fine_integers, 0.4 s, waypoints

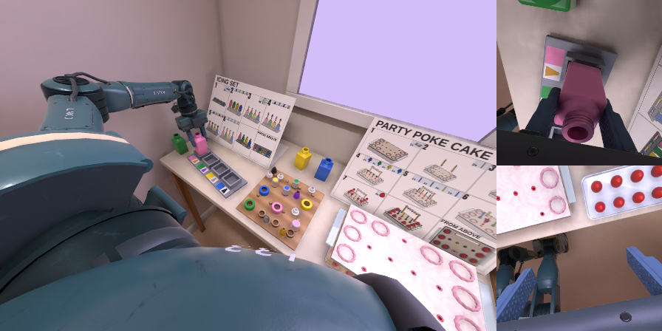R 300 -361 292, 0 0 -100, 0 -100 0, 110. L 412 566 93, -3 -17 -98, 99 -15 0, 45. Base. Head 38 46. Camera 93 50 534, 55 43 -72, 62 -79 0
30019,-36085,29238,31416,-3,-4,11000,41194,56640,9293,22911,19727,-2015,4510,0,0,0,6638,8043

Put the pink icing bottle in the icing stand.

30004,-36023,29227,31417,-4,-2,11000,41194,56640,8493,23030,19653,-2067,3668,4,-17,0,6616,8040
